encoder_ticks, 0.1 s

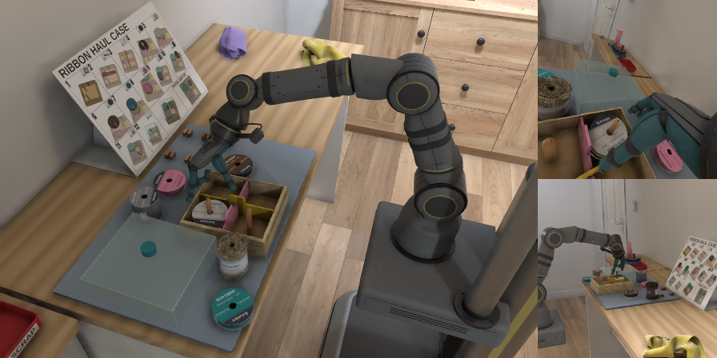R joints -4 17 3 90 39 54 -44, 511 173 97, -18 23 -96, 78 63 0, 58, tips 13 -9 104, 13 85 105, 5 37 58. Torso joints 386. Base. Camera 180 770 749, 24 -70 -67, -95 -32 0
1997,2237,2087,3069,2487,2658,1549,58,13,-9,104,13,85,105,5,37,58,386,0,0,2048

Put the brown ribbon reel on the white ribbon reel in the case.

1999,2167,2061,3151,2481,2580,1643,59,13,-10,103,13,89,104,5,37,62,386,0,0,2048
